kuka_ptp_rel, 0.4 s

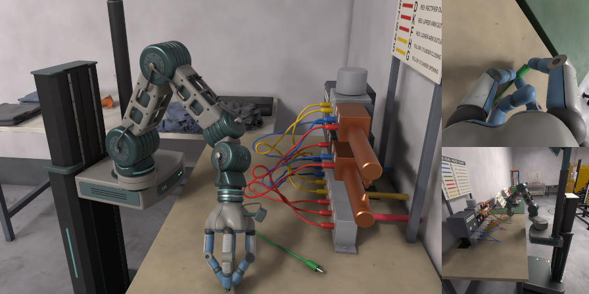R joints 53 -46 23 120 31 19 142, 522 -345 24, 16 -51 -85, -96 -28 -1, 3, tips 0 -11 159, 47 0 158, 0 11 157, 23 0 98. Torso joints 555. Base. Camera 758 -962 601, -35 86 -38, 93 36 -2

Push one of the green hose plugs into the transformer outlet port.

PTP_REL {A1 -1.78, A2 -1.98, A3 1.56, A4 3.39, A5 5.12, A6 -5.41, A7 3.95}
GRIP(0.0)
